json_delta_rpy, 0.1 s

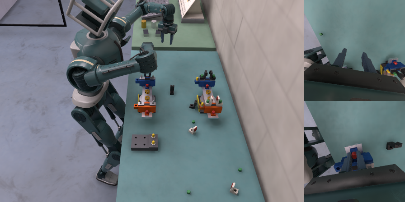R 269 113 102, -1 0 -100, 97 25 0, 15. L 337 337 230, 1 0 -100, 98 -17 1, 47. Base. Camera 581 -1073 1110, -16 69 -70, 97 24 2

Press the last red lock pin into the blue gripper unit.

{"right": {"grip": 0.00}}
